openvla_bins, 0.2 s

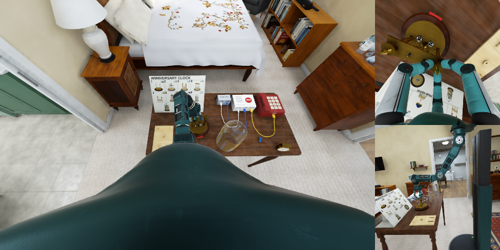R 33 -47 883, 0 46 89, -100 8 -4, 19, tips 0 -18 152, 15 9 153, -16 9 152. Base. Head -3 62. Camera 917, 0 -46 -89

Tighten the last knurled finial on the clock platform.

128 128 128 128 165 198 8 128 128 128 128 128 128 128 128 128 128 128 128 128 128
